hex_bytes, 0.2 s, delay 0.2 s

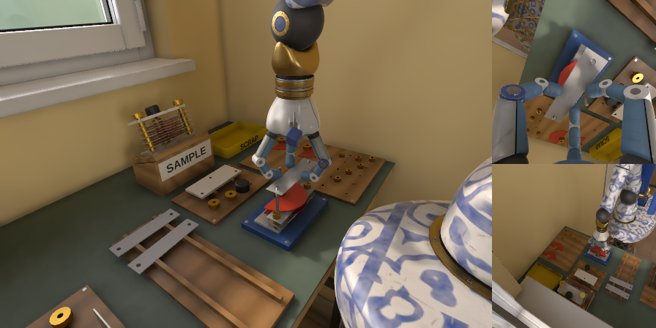R 70 273 437, 0 100 0, -79 0 61, 38, tips 0 -28 133, 23 14 132, -22 14 132. Base. Camera 365, -2 49 87, 100 5 0

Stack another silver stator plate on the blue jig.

7F4802878800800800C2A800800800800800800800800800800800800
